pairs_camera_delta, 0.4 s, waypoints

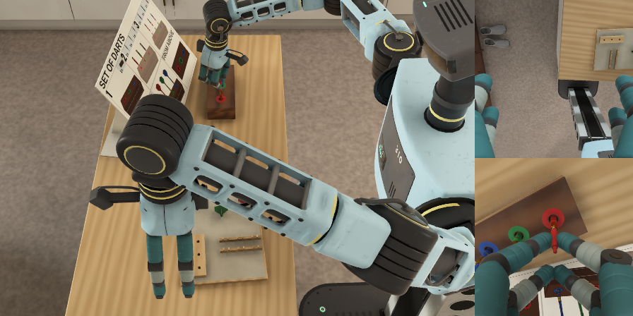R -64 -213 1568, -7 60 80, -42 70 -57, 1, tips 19 -8 131, 19 10 131, -19 6 130, -19 -6 130. L -83 116 769, 1 63 78, -3 -77 63, 112, tips 19 66 131, 19 -66 131, -19 -66 131, -19 66 131. Base. Camera 1194, -1 -63 -78

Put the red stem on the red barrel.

R: position x=+7 y=-5 z=+6 rotation rx=+0.6 ry=+23.1 rz=+28.5 grip=-1 thumb thumb_x=+0 thumb_y=+4 thumb_z=-2 index index_x=+2 index_y=-7 index_z=-2 middle middle_x=+0 middle_y=-5 middle_z=-2 ring ring_x=+0 ring_y=+5 ring_z=-2 | L: position x=+0 y=+0 z=+0 rotation rx=+0.0 ry=+0.0 rz=+0.0 | base forward=+0 left=+0 turn_left=+0.0
